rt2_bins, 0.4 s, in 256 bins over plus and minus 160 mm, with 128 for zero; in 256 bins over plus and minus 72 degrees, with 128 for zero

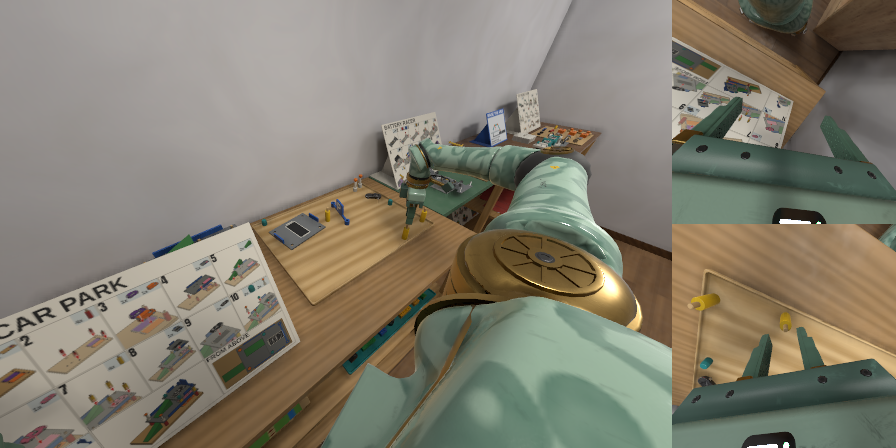R 297 -697 98, -1 -1 -100, -37 93 0, 36. L 387 138 263, -1 -1 -100, -1 100 -1, 110. Base. Head -54 39. Camera 142 -70 543, 46 -63 -62, -81 -59 0

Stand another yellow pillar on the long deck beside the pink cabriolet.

0 127 130 96 129 127 128 172 128 128 128 128 128 128 0 128 128 128 128 128
